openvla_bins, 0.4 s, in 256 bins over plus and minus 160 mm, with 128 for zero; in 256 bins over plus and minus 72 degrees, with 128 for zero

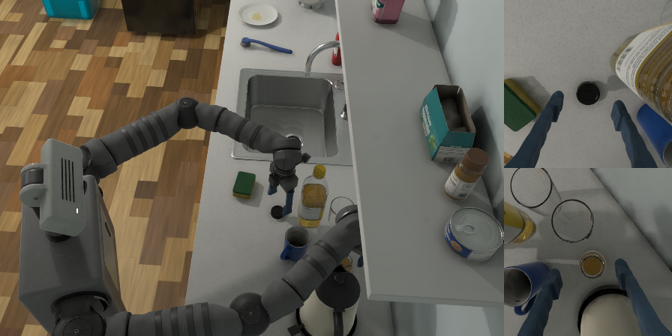R 276 249 1360, 9 44 90, 85 44 -30, 86. L 93 108 1543, -4 63 77, 50 68 -53, 78. Camera 1338, 3 -63 -78

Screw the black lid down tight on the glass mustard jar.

129 129 127 128 128 129 177 128 128 128 128 128 128 160
